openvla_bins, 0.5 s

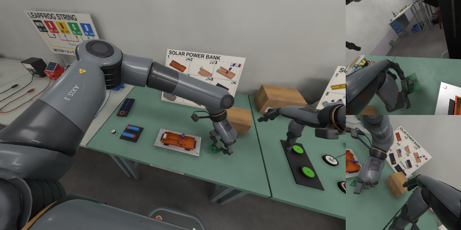R 346 57 419, 0 67 74, -13 -73 67, 96, tips 17 -13 122, 29 106 123, 6 107 125, -18 107 121. L 200 133 534, 2 66 75, -63 -58 52, 15, tips 17 -25 108, 26 -67 109, 6 -45 64, -14 -43 56. Base. Camera 531, 0 -68 -74

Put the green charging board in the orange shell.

128 128 128 128 128 128 255 128 128 128 128 128 128 128 128 128 128 128 128 99 123 131 134 164 165 0 128 128 128 128 128 128 128 128 128 128 128 128 128 128 128
